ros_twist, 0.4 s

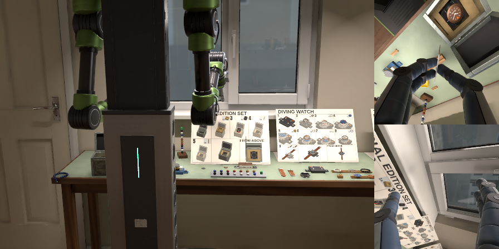R 562 -315 411, 91 -18 -36, 35 -7 93, 126, tips 0 -75 146, 12 74 147, -12 74 147. L 369 197 197, 4 -8 -100, 68 73 -3, 0, tips 0 8 145, 12 -6 147, -12 -7 146. Base. Camera -1512 -294 656, 97 8 -21, 8 -100 -2

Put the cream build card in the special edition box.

right_twist: {linear: {x: 0.000, y: 0.000, z: 0.000}, angular: {x: 0.00, y: 0.00, z: 0.00}}
right_gripper: {position: 0.126}
right_thumb: {thumb_x: 0.000, thumb_y: 0.000, thumb_z: 0.000}
right_index: {index_x: 0.000, index_y: 0.000, index_z: 0.000}
right_middle: {middle_x: 0.000, middle_y: 0.000, middle_z: 0.000}
left_twist: {linear: {x: -0.075, y: 0.081, z: -0.012}, angular: {x: -0.08, y: -0.10, z: 1.27}}
left_gripper: {position: 0.000}
left_thumb: {thumb_x: 0.000, thumb_y: 0.000, thumb_z: 0.000}
left_index: {index_x: 0.000, index_y: 0.000, index_z: 0.000}
left_middle: {middle_x: 0.000, middle_y: 0.000, middle_z: 0.000}
cmd_vel: {linear: {x: 0.000, y: 0.000}, angular: {z: 0.000}}
